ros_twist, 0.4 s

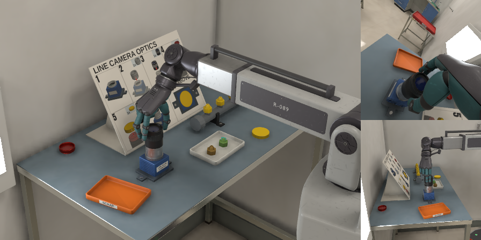R 646 -8 147, 0 0 -100, 32 95 0, 70, tips 15 5 122, 23 90 123, 6 90 123, -8 31 78, -18 33 70. Camera -174 1270 1079, 43 -75 -51, -87 -50 1

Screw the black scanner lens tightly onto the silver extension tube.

twist: {linear: {x: 0.000, y: -0.001, z: -0.001}, angular: {x: 0.00, y: -0.02, z: 0.25}}
gripper: {position: 0.070}
thumb: {thumb_x: 0.000, thumb_y: 0.000, thumb_z: 0.000}
index: {index_x: 0.000, index_y: 0.000, index_z: 0.000}
middle: {middle_x: 0.000, middle_y: 0.000, middle_z: 0.000}
ring: {ring_x: 0.000, ring_y: 0.000, ring_z: 0.000}
little: {little_x: 0.000, little_y: 0.000, little_z: 0.000}
